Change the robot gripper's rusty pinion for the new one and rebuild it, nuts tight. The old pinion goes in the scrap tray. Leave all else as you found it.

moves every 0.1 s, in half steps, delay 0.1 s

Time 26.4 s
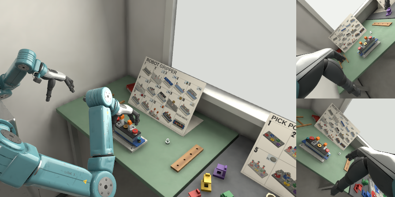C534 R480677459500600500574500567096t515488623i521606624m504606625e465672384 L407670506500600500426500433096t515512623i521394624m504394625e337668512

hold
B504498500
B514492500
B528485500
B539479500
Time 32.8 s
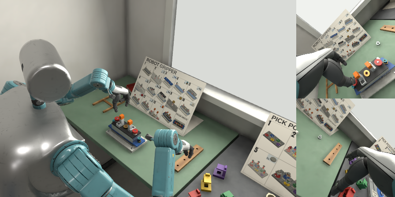C534 R536711445499600500574501567096t515488623i521606624m504606625e509705371 L473698519500600500430500428032t515486625i515421626m506457574e402689530

R498528500e513540508 L498528500e509526520
R498514500500500498500e511528508 L498514500e510516516
hold
R500498498 L500498498
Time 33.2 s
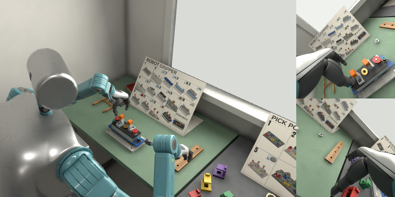C534 R536714445500600500574500567096t515488623i521606624m504606625e511711372 L473701519500600500430500428032t515486625i515421626m506457574e403693533

hold
hold
hold
hold
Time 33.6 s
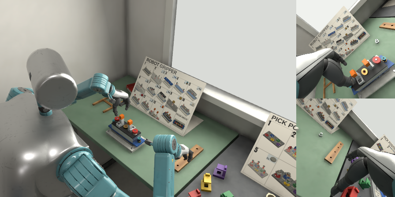C534 R536714445500600500574500567096t515488623i521606624m504606625e511711372 L473701519500600500430500428032t515486625i515421626m506457574e403693533

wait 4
L500512500t500494500i500505500e493500503
L500524500500498500500e485498506
L498540500t500494500i500505500e476494511
L498550498t500495500i500506500e472492514
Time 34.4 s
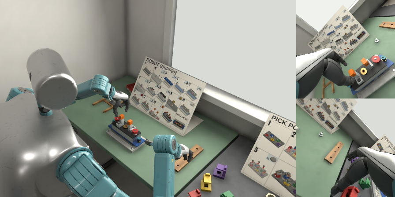C534 R536714445500600500574500567096t515488623i521606624m504606625e511711372 L473705519500600500431500428025t515481625i515425626m506457574e400692534

L500544498t500488498i501512498m500500499e476498509
L500530500t500498500i500502500m501500500e486504502
L500516500i499499500
Lm500500501
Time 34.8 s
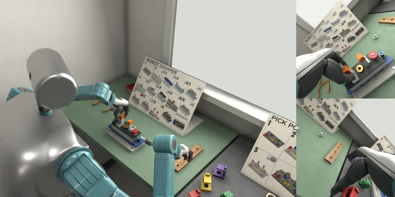C534 R536714445500600500574500567096t515488623i521606624m504606625e511711372 L473713518500600500431500428015t516474624i516432625m506457574e397692535

Lt500502500
hold
hold
Lt500493500i500505500
Lt500494500
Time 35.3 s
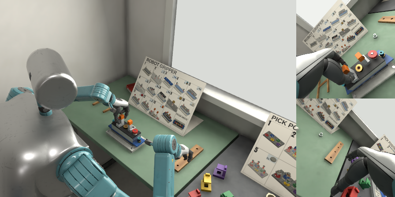C534 R536714445500600500574500567096t515488623i521606624m504606625e511711372 L473713518500600500431500428017t515476625i515430625m506457575e397692535

Lt500494500i500505500
Lt499495500i500505500
Lt499495500i500505500
Lt500495500i501505500
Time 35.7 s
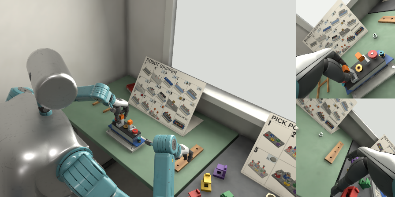C534 R536714445500600500574500567096t515488623i521606624m504606625e511711372 L473713518500600500431500428007t515468625i515437626m506457575e397692535

Lt500499500
Lt501493498i501506498m500500499
Lt501487496i501512496m500500497
Lt502482494i502517494
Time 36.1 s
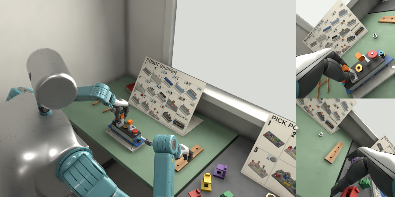C534 R536714445500600500574500567096t515488623i521606624m504606625e511711372 L473713518500600500431500428004t515467625i515439625m506457574e397692535

L500494500t502483494m500500497
L500486500t502482494i503517494m500500497
L500472502m500500497
L499456504m500500497e510464516
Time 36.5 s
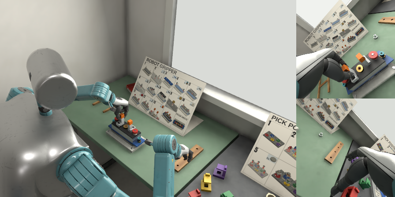C534 R536714445500600500574500567096t515488623i521606624m504606625e511711372 L473710518500600500431500428003t515466624i516439625m506456570e398691535

L501450518e502442527
L504456541m500500497e488440528
L506480564e472462522
L506510582m500500497e461486514
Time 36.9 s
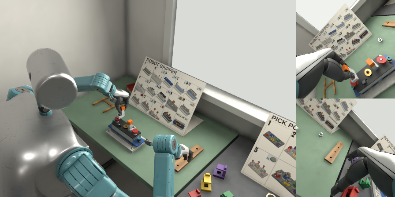C534 R536714445500600500574500567096t515488623i521606624m504606625e511711372 L474702526500600500431500428003t515466625i516439625m506456567e396680540

L507536586
L508552582m500500497
L509566570
L507582558
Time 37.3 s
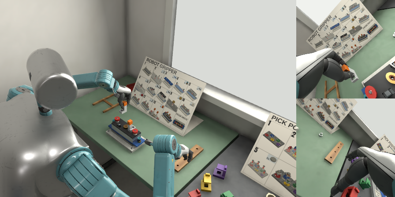C534 R536714445500600500574500567096t515488623i521606624m504606625e511711372 L475712543499600500431499428003t515466624i516439625m507456563e389683541

L506586541500500498500m500499499
L502578525
L500558510
L500538502
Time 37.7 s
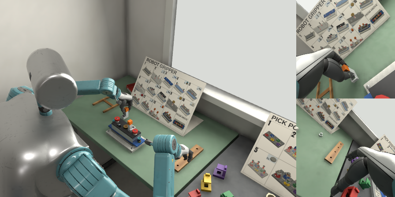C534 R536714445500600500574500567096t515488623i521606624m504606625e511711372 L476728550500600500431500428004t515466624i516439625m507455562e386688539

L500518498
L500508498
hold
L500500500
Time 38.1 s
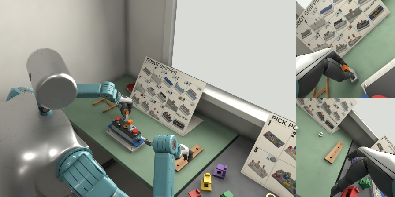C534 R536714445500600500574500567096t515488623i521606624m504606625e511711372 L476730549500600500431500428004t515466624i516439625m507455562e386690538

hold
Lt501491497i501509497
Lt500499500i500501500
L500498502t500501500i500499500
Lt500501500i500498500
L500498500t500502500i500498500
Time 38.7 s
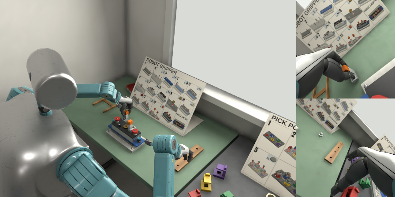C534 R536714445500600500574500567096t515488623i521606624m504606625e511711372 L476730550500600500431500428007t515468625i515437626m507455562e386689538

L500496500t500502500i500498500
L500488500t500509500i500493500m500501504
L500478500i500493500
L501458496m500501509
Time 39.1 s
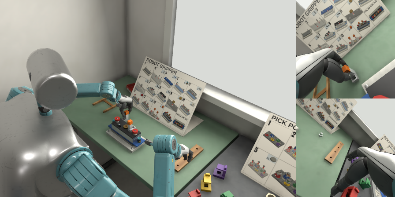C534 R536714445500600500574500567096t515488623i521606624m504606625e511711372 L476728550500600500431500428014t515473625i515432626m507456564e386689539

L499430494
L502410484m500500506
L507404469
L512410451m500500502
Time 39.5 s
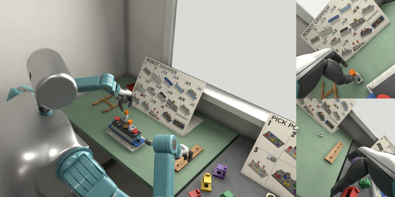C534 R536714445500600500574500567096t515488623i521606624m504606625e511711372 L476713547501600500431500428020t515477625i515428626m507457573e390683541

L516422436
L518436422
L520450412e562476489
L519466404e560462491
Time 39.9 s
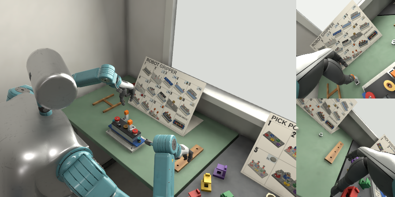C534 R536714445500600500574500567096t515488623i521606624m504606625e511711372 L480697533501600500431500428020t515477625i515428626m507457574e402678540

L517480399e556448492
L516506409e546452493
L511542427e531470493
L506568450e515502492
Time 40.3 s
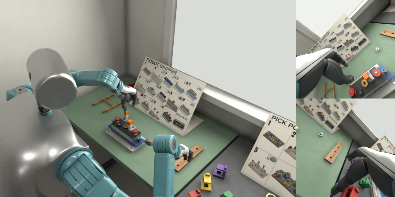C534 R536714445500600500574500567096t515488623i521606624m504606625e511711372 L483696513500600501431501428020t515477625i515428626m507457574e411669538

L500580474e499530494
L500572490
L500552500
L502530502
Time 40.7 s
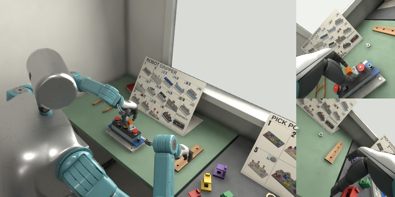C534 R536714445500600500574500567096t515488623i521606624m504606625e511711372 L483711508500600500431500428020t515477625i515428626m507457574e411675537

hold
L500502500
hold
Lm499499501
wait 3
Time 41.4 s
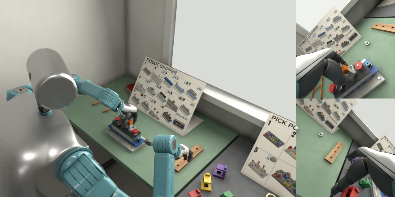C534 R536714445500600500574500567096t515488623i521606624m504606625e511711372 L483713508500600500431500428020t515477625i515428626m506456574e410676537

Lt500494500i499506500
hold
Lt500494500i500507500
Lt500494500i501507500
Lt500495500i501507500
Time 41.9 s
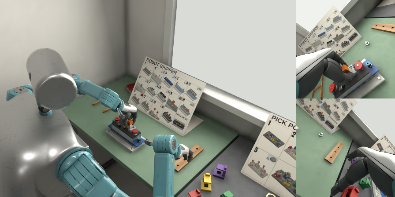C534 R536714445500600500574500567096t515488623i521606624m504606625e511711372 L483713508500600500431500428009t515470625i515436626m506456574e410676537

Lt500494500i500507500
Lt500497499i500502499
L500502500t501493498i501509497m500500499
Lt501487496i502515495m501500497
Lt502482494i503519493
L500496500m500500497
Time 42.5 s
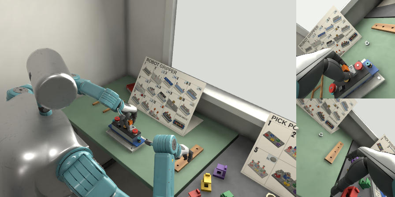C534 R536714445500600500574500567096t515488623i521606624m504606625e511711372 L484713508500600500431500428005t515468625i515440626m506456572e410676537

L500486500t501488496i502513496m500500497
L504470501t500492498i501508498m500500497
L506454499m500500497
L518452501m500500497
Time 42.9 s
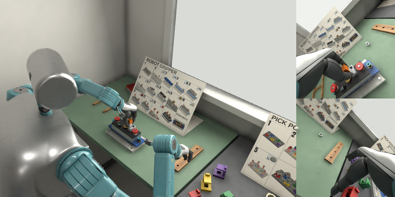C534 R536714445500600500574500567096t515488623i521606624m504606625e511711372 L484709508500600500431500428005t515468625i515439626m507456569e412673537

L538458504m500500497
L560482507
L577512510t501491497m500500497e546492475
L585538511i501510497e547504469
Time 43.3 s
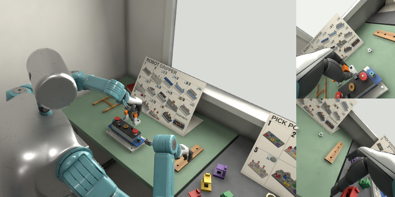C534 R536714445500600500574500567096t515488623i521606624m504606625e511711372 L493703509500600500431500428005t515468625i515439626m507456566e420670533

L585554513t501489496i502512496m500499498e544514464
L573570513t501487496i502513495
L561584511t502486496i503515495
L543586507t502484495i503516494
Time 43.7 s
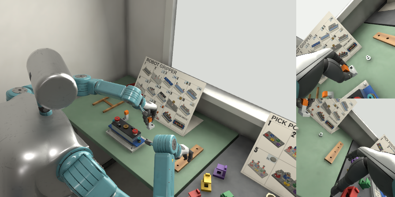C534 R536714445500600500574500567096t515488623i521606624m504606625e511711372 L510715511499600500431499428005t515468624i516440626m507455563e428675525

L524578504t502482494i503517493
L508558501
L502536500i502517494
L500518502t502485495i502514495
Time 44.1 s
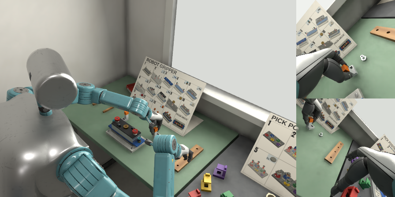C534 R536714445500600500574500567096t515488623i521606624m504606625e511711372 L515730512500600500431500428005t515467624i516440625m507455563e429681522

Lt501490497i501509497m500500499
Lt501492498i501508498
hold
hold
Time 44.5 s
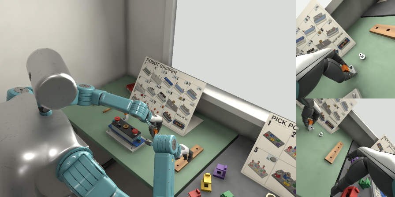C534 R536714445500600500574500567096t515488623i521606624m504606625e511711372 L515731512500600500431500428006t515468624i515440626m507455562e429681522

L500500500t501496499i501504499
Lt500499500i500500499
L500498500t500501500i500499500
L500496500t500501500i500499500
L502494500t500502500i500498500
L500492500t500503500i499498500
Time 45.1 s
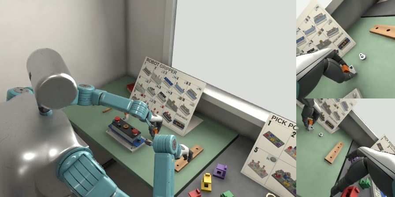C534 R536714445500600500574500567096t515488623i521606624m504606625e511711372 L515730512500600500431500428009t515470625i516437626m507455562e429681522

L500480500t500508500i499492500m500501504e503484505
L500462500t501510500i500489500e503476509
L496434497m500501508e502466512
L489412494500502502500t500504500e500458516
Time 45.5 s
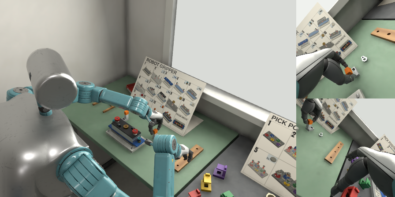C534 R536714445500600500574500567096t515488623i521606624m504606625e511711372 L515722512500600500431500428023t515479625i515427626m507456567e429676524

L475414490500510502500m500500506
L462432484500518500500m500500504
L450458480500528500500
L443480475500536502500
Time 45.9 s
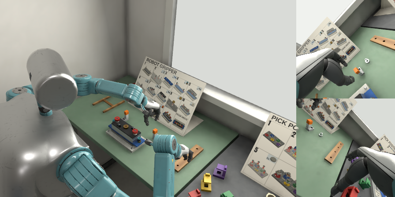C534 R536714445500600500574500567096t515488623i521606624m504606625e511711372 L507707509501600500422501437025t515481625i515426626m507456574e424671530

L439498473500540502500
L439512473500540502500
L443530475498530502500e448514524
L451542478498518500500
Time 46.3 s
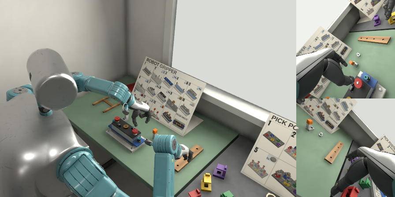C534 R536714445500600500574500567096t515488623i521606624m504606625e511711372 L494709503500600500408500460025t515481625i515426626m507456574e413673536

L470546485500510500500
L489542494500504502500
L498524500
L500510500
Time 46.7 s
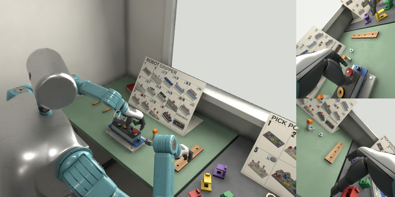C534 R536714445500600500574500567096t515488623i521606624m504606625e511711372 L490717501500600500407500464025t515481625i515426626m507456574e409677537

hold
hold
hold
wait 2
L490498474t500498500i500502500
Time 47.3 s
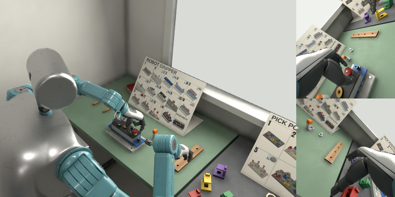C534 R536714445500600500574500567096t515488623i521606624m504606625e511711372 L490718501500600500407500464025t515481625i515426626m507456574e409677537

L480498457t500494499i500506499
R500500500 L482498485t500497500i500503500
L488500526t500496499i500504499
L481502546t501491498i501509498m500500498
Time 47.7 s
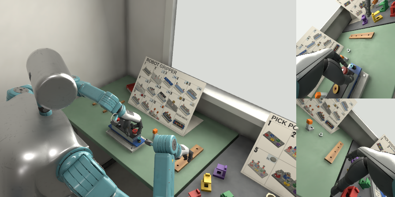C534 R536714445500600500574500567096t515488623i521606624m504606625e511711372 L488717498500600500406500465020t515477624i516427626m507456574e408678537

L476504551t501485497i501518496m500500497
L507506546t501486497i501523495m500500497e487490508
L548502528m500500497e525490494
L551500498t499512503i498491503m499500502e541496486
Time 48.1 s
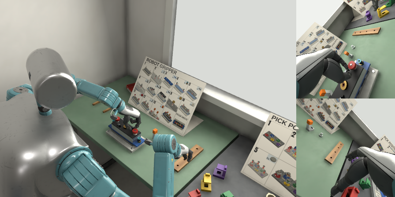C534 R536714445500600500574500567096t515488623i521606624m504606625e511711372 L490718507499600500407499464000t516462621i517445621m507456570e406676538

L529500470t499515503i498486504m499501504
L521500453t503515503
L521500444t507512502m500500502
L487500441t513508503
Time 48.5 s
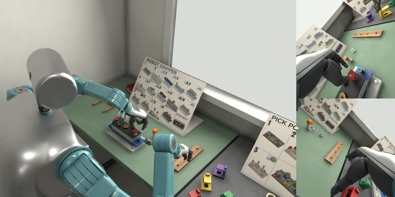C534 R536714446500600500574500567096t515488623i521606624m504606625e511711372 L495718502499600501407499464024t496483622i515431625m506457574e413677535

L451498450t520498503
L452500499t512493501
L472500536t503494500
L477500545t499495499e456488522
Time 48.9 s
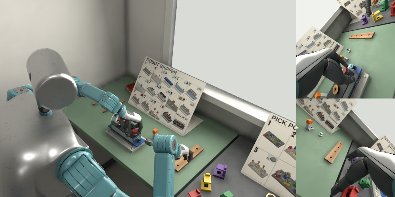C534 R536714445500600500574500567096t515488623i521606624m504606625e511711372 L488717498500600499406500465021t518479625i516428626m506457575e409678537

L474502551
L507504544i499509499
L550502530i500509499
L551500498i500502500
